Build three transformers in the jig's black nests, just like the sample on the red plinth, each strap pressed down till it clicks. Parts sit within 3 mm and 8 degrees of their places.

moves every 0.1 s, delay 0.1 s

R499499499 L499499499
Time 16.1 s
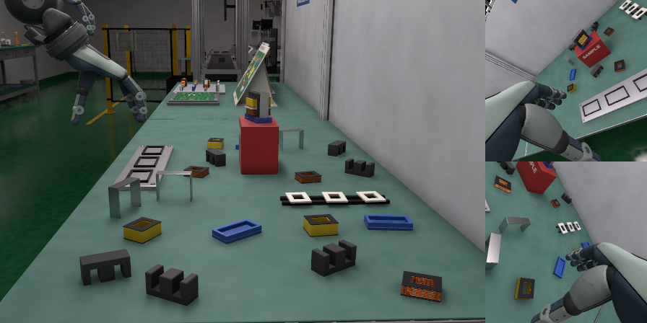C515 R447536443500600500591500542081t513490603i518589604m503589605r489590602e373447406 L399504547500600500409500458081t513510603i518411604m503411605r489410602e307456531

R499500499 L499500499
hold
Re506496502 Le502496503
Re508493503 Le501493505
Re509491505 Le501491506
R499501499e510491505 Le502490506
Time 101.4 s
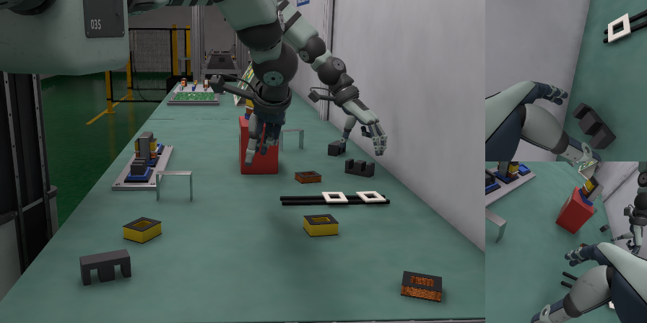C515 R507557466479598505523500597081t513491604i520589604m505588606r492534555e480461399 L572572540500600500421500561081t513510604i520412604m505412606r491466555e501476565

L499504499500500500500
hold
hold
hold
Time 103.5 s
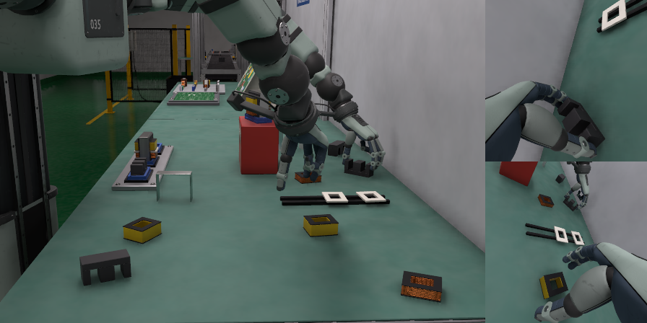C515 R525562444489599510568500574070t513498605i520581606m505581606r492534556e476464388 L572580540500600500420500560061t513499606i520426605m505425605r491466552e502483563

R516504478499518498500 L498487498t501480500m500511499r500500498
R515504478498518498500 L495476497500502500500r500500498
R514504479498517498500 L489467494500503500500r500500498
R515504479498517498500 L476464485500505499500
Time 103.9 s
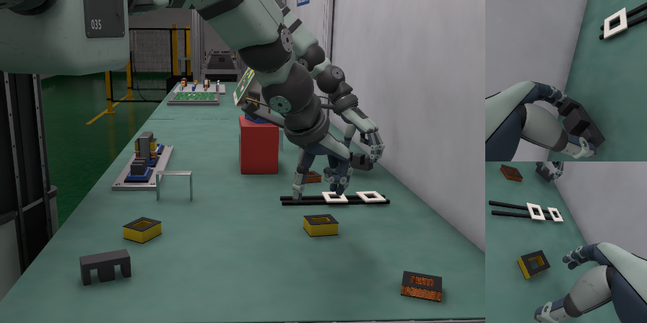C515 R532564435493599510584500554070t513498605i520581605m505581606r492534556e475466385 L571574539500600500421500562060t512499606i520426606m505426605r491466550e502479564

R515504479498518499500e501508499 L461468475500507500500m500509499r500499498e486465513
R515504478498518499500 L450479468500508500500e486472512
R515504477498517499500 L445490466500509500500e489480508
R517505477497517499500 L443495466500509500500e492486505
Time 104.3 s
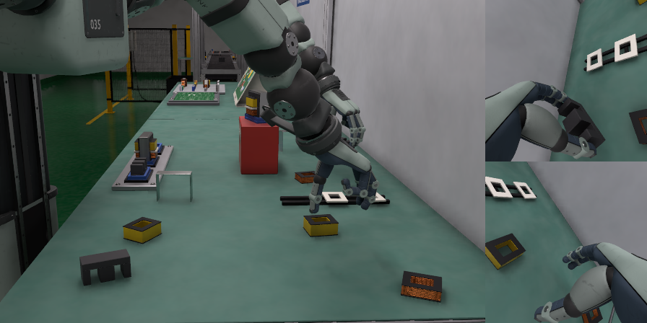C515 R539566426497600509595500531070t513498605i520581605m505581606r492534556e475469385 L554563528500600500428501569060t512499606i520427606m505426605r491465548e496464570

R518505477497518499500 L443495468500510501500r500499499e493489504
R518506477498518500500 L439496475500510501500e491492508
R518506477498517500500 L436497483500510500500e488495513
R518505476497517500500 L433498496500510500500
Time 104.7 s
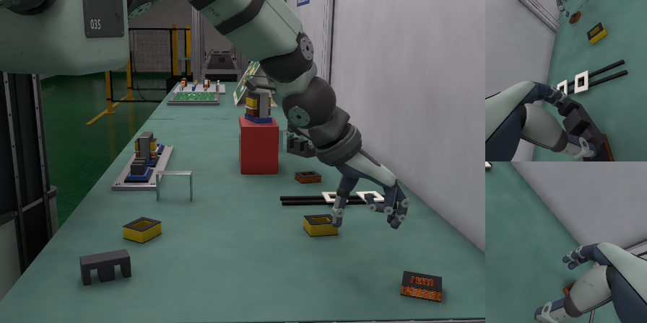C515 R548569416499600506600501506070t513498605i520581605m505581606r492534556e476472387 L530562516500600500438500578060t512499606i520427606m505426605r491464547e491459573

R519505476497517499500 L434498509500511500500
R519506477498517500500 L438498521500511501500
R519507477498516500500 L444498528500510501500
R517509478498515500500 L449498532500510501500e464490520
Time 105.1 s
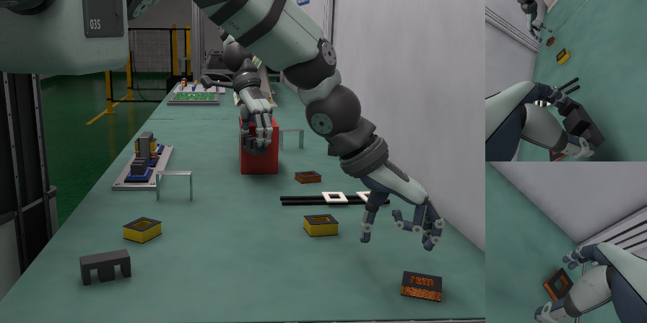C515 R556572407500600503598501482070t513498605i520581605m505581606r492534556e480477391 L504562521500600500451500587060t513499606i520427606m505426605r491464547e480459584

R515511479498513500500 L454499534500509500500e482476501
R511512484498510500500 L456500538500509500500e500469485
R505513491 L455500543501510500500e508474480
R500510497 L453499546501511500500e507483485
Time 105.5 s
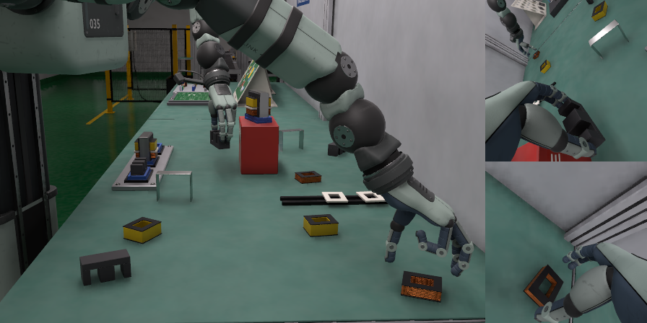C515 R562577399500600500594500465070t513498605i520581605m505581606r492534556e483485398 L485562536500600499463501593060t512499606i520427606m505426605r491464547e471451587

L452499547500510500500e501492495
R497500500 L451500548500510501500
L452500548501510500500
L453499548501509500500
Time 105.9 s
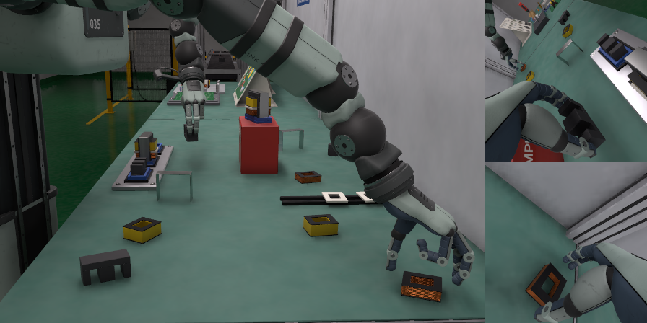C515 R562578399500600500594500465070t513498605i520581605m505581606r492534556e483487399 L465562556500600499477501597060t513499606i520427606m505426605r491464547e471447584

L453499547500509500500
L454502544500508501500
L457506539501507501500
L466512530501506500500
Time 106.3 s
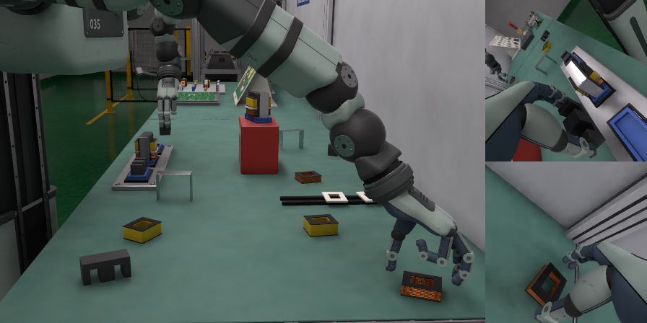C515 R562579399500600500594500465070t513498605i520581605m505581606r492534556e483488399 L446562575500600499489501599060t512499606i520427606m505426605r491464547e469451588

L477519519500504500500
R499499499 L487520509500502500500
L495515503501501500500t502480500m499509499
L499508500
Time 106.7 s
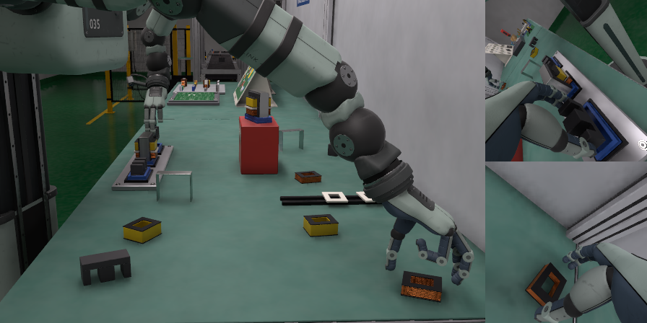C515 R562578399500600500594500465070t513498605i520581605m505581606r492534556e483488399 L438570582500600499494501600060t513499606i520427606m505426605r491464547e464461594

hold
L499500499
hold
hold
hold
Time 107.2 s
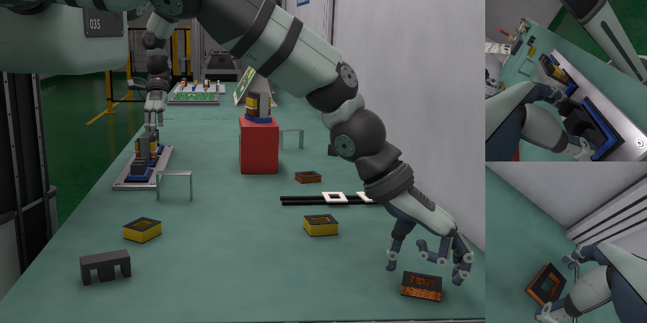C515 R562579399500600500594500465070t513498605i520581605m505581606r492534556e483488399 L438572582500600500495500600060t513499606i519427606m505426605r491464547e464463595

hold
L499499499
hold
Lt500480500i500512499m500509499
L499499499
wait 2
